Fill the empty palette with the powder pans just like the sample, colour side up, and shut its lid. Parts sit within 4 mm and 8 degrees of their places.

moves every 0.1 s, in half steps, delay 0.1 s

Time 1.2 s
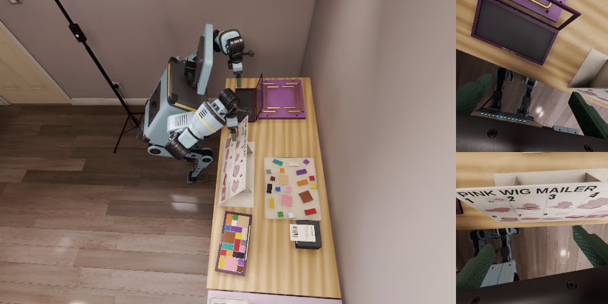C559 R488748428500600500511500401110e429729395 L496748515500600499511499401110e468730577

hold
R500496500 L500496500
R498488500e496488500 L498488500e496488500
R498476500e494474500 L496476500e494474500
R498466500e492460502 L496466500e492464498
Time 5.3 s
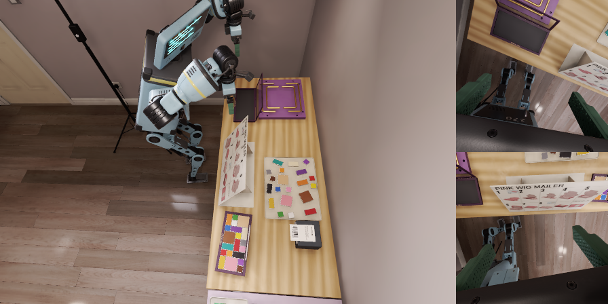C559 R488697428500600500511500401110e425675400 L496698515500600500511500401110e458680571

hold
hold
hold
hold
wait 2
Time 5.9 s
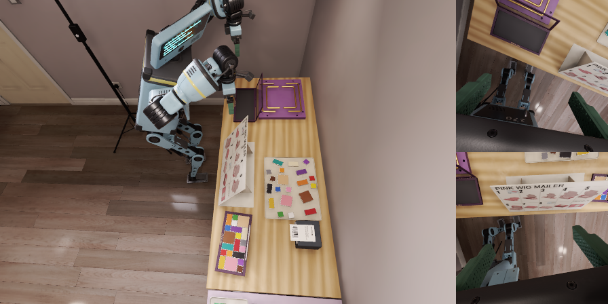C559 R488697428500600500511500401110e425675400 L496698515500600500511500401110e458680571

hold
L499500499499500501500
L499502499497498503500
L499502496496496501500
L497504494494496503500
L496504493491494505500
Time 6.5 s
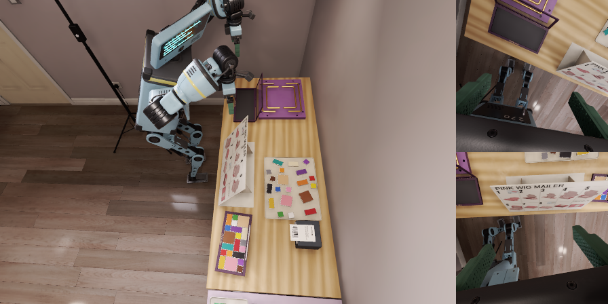C559 R488697428500600500511500401110e425675400 L496698514499600497513497401110e458680572

L496504493490494507500
L496504490490492507500
L494506487488490508500
L494506487485490511500
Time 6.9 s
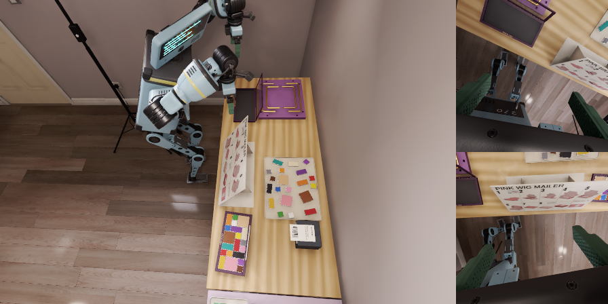C559 R488697428500600500511500401110e425675400 L495699512494599488520490403110e460681574

L492504488484488512500
L491502487484486515500
L488502484484484518500
L487502482482484519500e509508522
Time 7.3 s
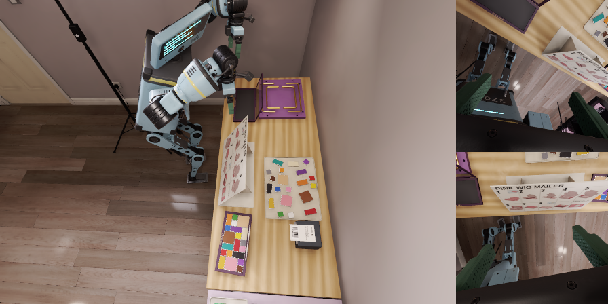C559 R488697428500600500511500401110e425675400 L493700509485596476531481407110e462684578

L487498482481482520500
L485496484481480523500
L484494485479480527500
L482488484479478530500
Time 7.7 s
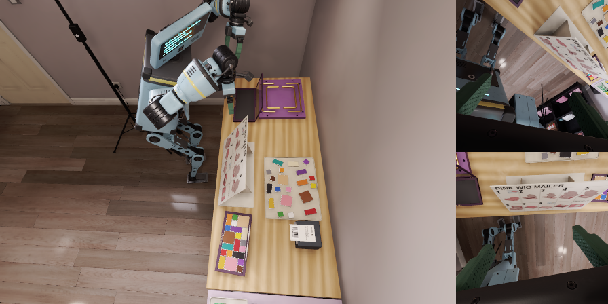C559 R488697428500600500511500401110e425675399 L490699505474587459548475416110e465687584

L482484486481476533500
L481482488483476537500
L479478489481476542500
L482472492481476544500
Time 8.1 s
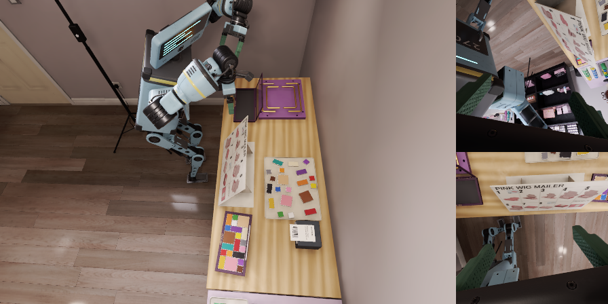C559 R488697428500600500511500401110e425675399 L485695503461572442568481430110e467692590

L483468496482476549500
L486462499483476553500
L489460502486478556500e505526536
L490456507487478560500
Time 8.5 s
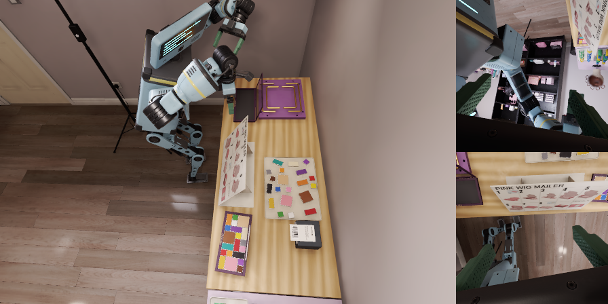C559 R488697428500600500511500401110e425675399 L482688502450546427583503445110e469698598

L492452512489480565500
L499448520490482569500
L504448526491484573500
L509448530492488578500
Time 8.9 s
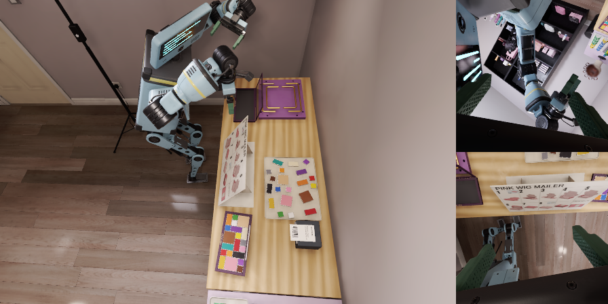C559 R488697428500600500511500401110e425675399 L482677506446513417579542455110e470705606

L514448536495492580500
L521448541495496583500
L528452545495498586500
L533458551497502589500e495548542
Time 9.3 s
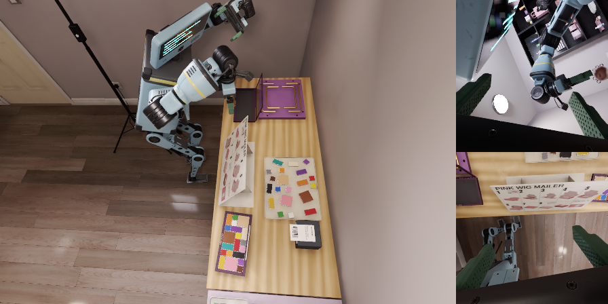C559 R488697428500600500511500401110e425675399 L486666515453477415541579456110e469713615

L537462556496508590500
L544470557496512593500
L550478560496516596500
L552486560494520595500e483544540
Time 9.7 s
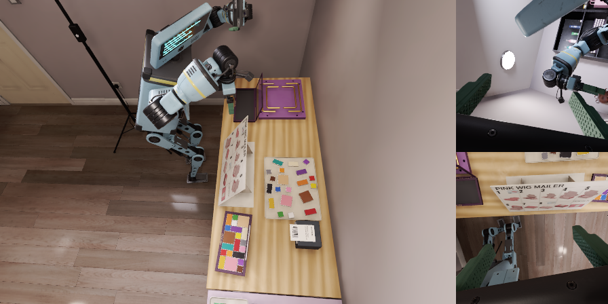C559 R488697428500600500511500401110e425675399 L495659527473448419477585453110e467722625

L555498561493524596500e481548539
L558508561491528597500e477546540
L558518564488530600500e471542543
L562534565487532604500e465544545
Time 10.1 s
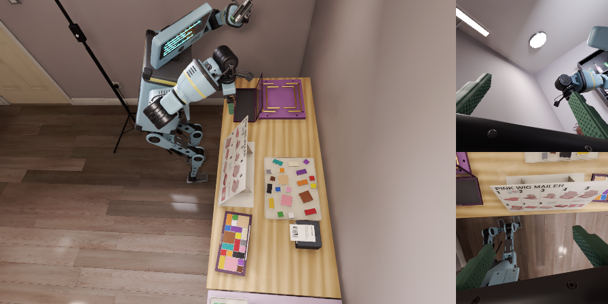C559 R488697428500600500511500401110e425676400 L508660540502433426418542460110e461732634

L569550570482530608500
L579570574479522608500
L579584577486506597500
L573594580498490578500
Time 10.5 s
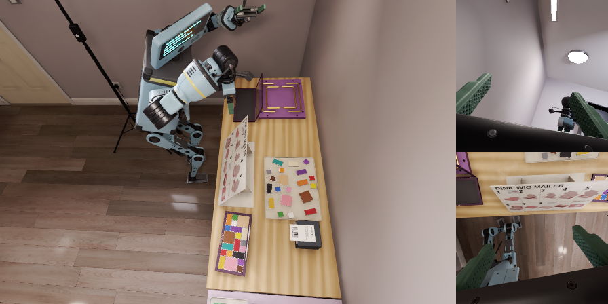C559 R488697428500600500511500401110e425676400 L524675556543441431410466474110e452741643

L561600579511478563500
L547604579522476551500e449522533
L532610577532480544500e448516532
L511612571538486541500e449512530
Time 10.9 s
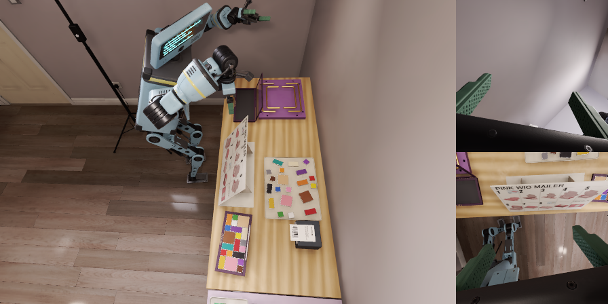C559 R488697428500600500511500401110e424675399 L534697573571474435436439454110e440746651

L491616568539494540500e448512529
L470612568535500541500e439514528
L451604574528502542500e435512527
L447588578516500542500e431514525
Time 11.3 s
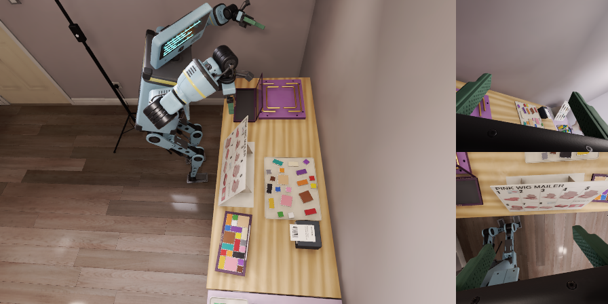C559 R488697428500600500511500401110e425675400 L528721589574514435456436437110e427749657

L452564579502494538500e437510520
L461544576496486534500e440506517
L463538572493482531500e448506512
L463532569493482531500e448500512
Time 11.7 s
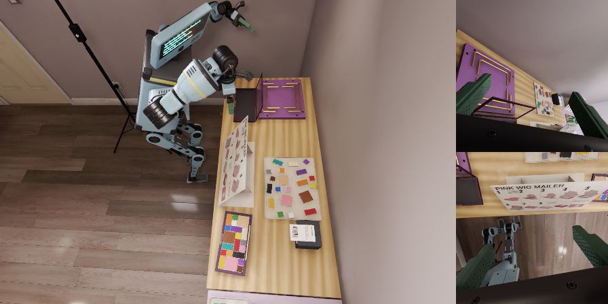C559 R488697428500600500511500401110e425675400 L519732605573532440479427435110e414751661

L460528563494482529500e450492510
L461526558496482528500e451486509
L458522552497482530500e460482507
L458518546500482530500e460480507
